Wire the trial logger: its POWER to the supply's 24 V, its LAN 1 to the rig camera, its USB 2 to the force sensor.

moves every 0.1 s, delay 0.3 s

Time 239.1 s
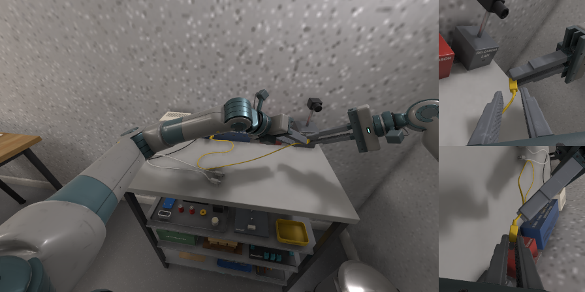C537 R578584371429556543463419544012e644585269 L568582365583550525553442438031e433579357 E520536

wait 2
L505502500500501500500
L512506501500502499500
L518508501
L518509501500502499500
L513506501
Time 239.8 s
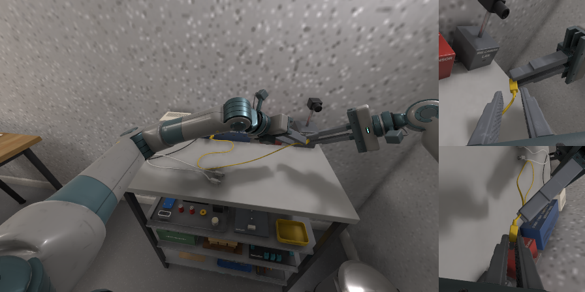C537 R577584371429556543462419544012e644585269 L568582365583550524553442438031e434579357 E520536

R499499499
hold
hold
L499499499500500499469
hold
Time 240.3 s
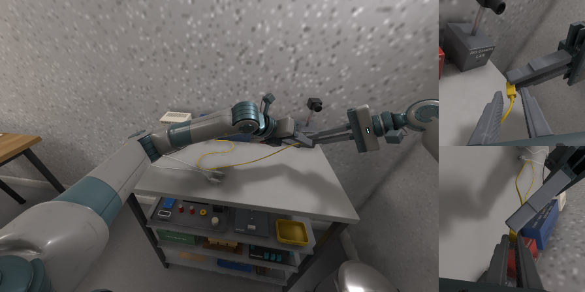C537 R577584371429556543463419544012e644585269 L574585366584549522551442437031e438581356 E520536

hold
hold
hold
hold
hold
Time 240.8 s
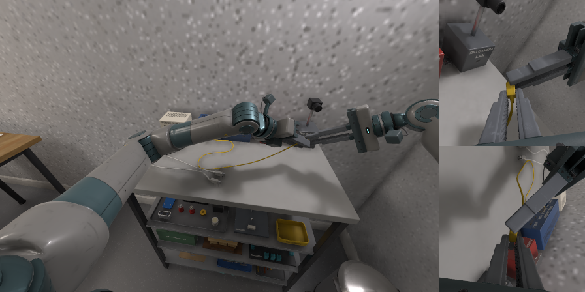C537 R577584371429556543462419544012e644585269 L574585366584549522551441437014e438582356 E520536

R499499499500500500514
hold
hold
hold
R502497498
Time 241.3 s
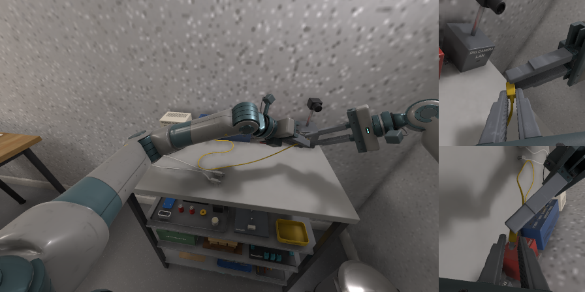C537 R577584371429556543462419544026e644585269 L574585366585548522550441437014e438582356 E520536

R510490493
R519483487 L500500500501499501500
R522482483499500501500 L504504504503494505500
R521487481498501501500 L508508507505489509500
R518496478495503503500 L511512510507485512500
R517504474492505504500 L512513512507483513500
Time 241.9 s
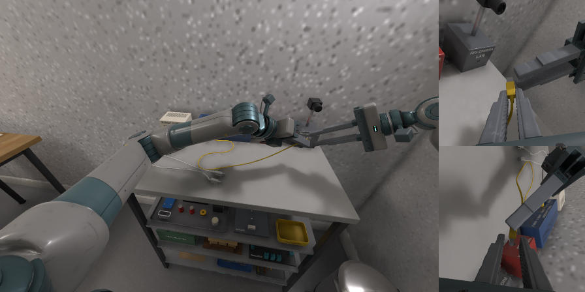C537 R582580368429556543463419545026e647583266 L575586366584549524552443437014e439582356 E520536

R515510470490507505500 L512512512508483514500
R514512469489507505500 L511511512508482514500
R513514469489507505500 L511511512508482514500
R513513469489507505500 L510511512508482513500
R513514469488507505500 L510511512508483513500
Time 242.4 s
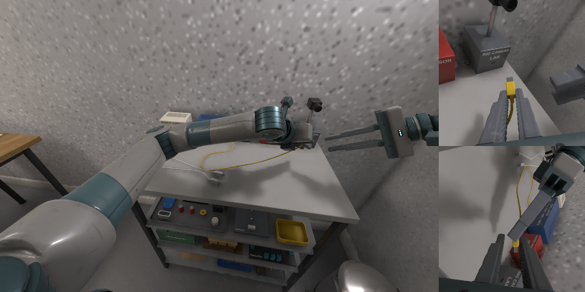C537 R589582358429557542471422555026e652584256 L580591371566560546574460446014e456576357 E520536

R513513469488507506500 L510512511507483513500
R513513469489506506500 L511512512507483514500e553482486
R513513470489506506500 L512513513507483514500e553475484
R513513469489506505500 L514515516508483513500e554470481
R513513469489507505500 L516518519507484512500e553470478
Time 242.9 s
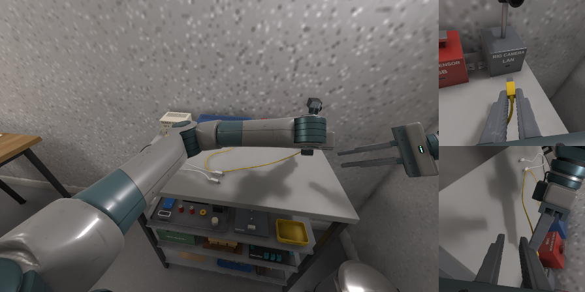C537 R595588345429558540483431570026e657585242 L584597377540564565591480464014e477570353 E520536

R514513469489507505500 L518521524506488509500e549484477
R512512471489506505500 L518521525504492507500e539497479
R508507480 L513515518e524503486
R502504490496502502500 L506508509501499501500
hold
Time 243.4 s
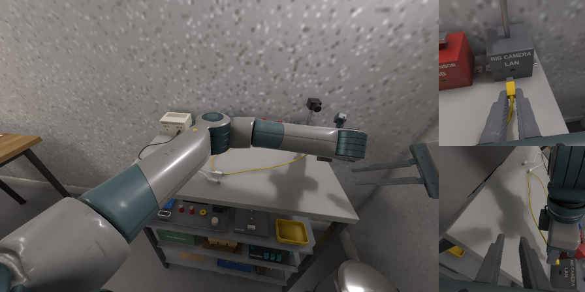C537 R601594333428558538495441581026e660584228 L591606385514562577598499482014e497562346 E520536

hold
R499498499
hold
hold
hold
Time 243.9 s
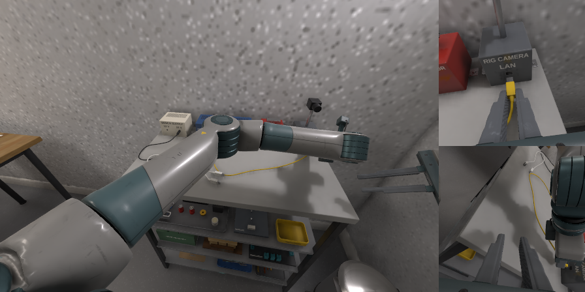C537 R602595331428558537498444583026e660583225 L593607388513562578599500483014e500562344 E520536

L499499502500499500500
L500498504
L500498506501499500500
L500498506
L500499507
L500499507
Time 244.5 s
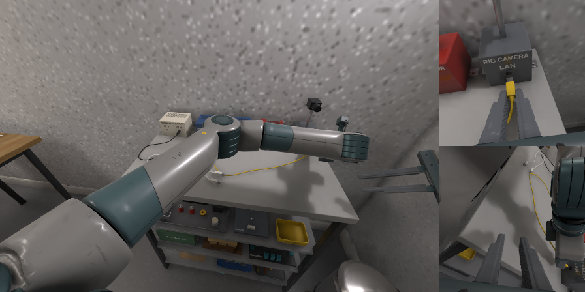C537 R602595331428558537498444583026e660583225 L593607389512562578599500484014e500562344 E520536

L500499506
L500498506
L500499507
L500499508
L501499509
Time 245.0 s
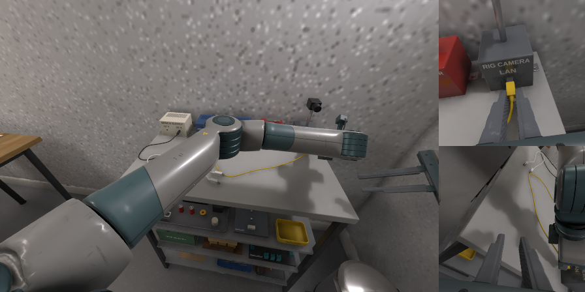C537 R602595331428558537498444583026e660583226 L594607391512561578599500485014e501562343 E520536

L501499509
L501499510
R499500500 L501499511
L501499510501501499500
hold
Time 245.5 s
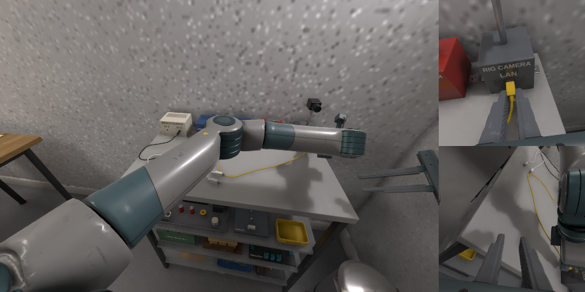C537 R602595331428558537498444583026e661583226 L594607394511562578599501485014e502562343 E520536

hold
L500499506
L499499502
L499499497
hold
L499499497
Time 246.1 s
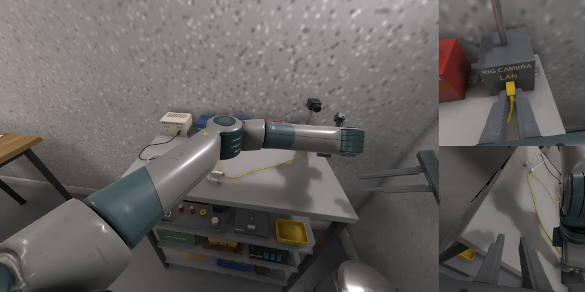C537 R602595331428558537498444583026e660583226 L594607394512562578599500485014e501562344 E520536

hold
hold
hold
hold
L499499498500500500514
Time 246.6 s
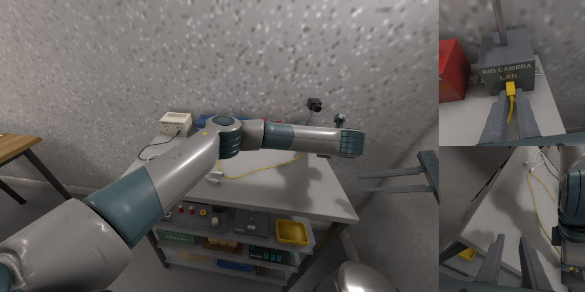C537 R602595330428558537498444583026e660583225 L594607394512561578599500484014e500562343 E520536

L499499499
hold
L499499501500499500500
hold
hold
hold
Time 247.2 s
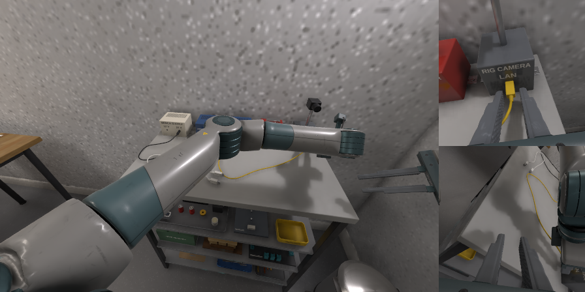C537 R602595330428558537498444583026e660583225 L594607394512561578599500485028e501562343 E520536

hold
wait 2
R477499503496502501500 L497487492
R455499507493505503500 L494476485500501499500
R436499510490506505500 L485469481498505497500
R430498511490507505500 L474472483496509494500
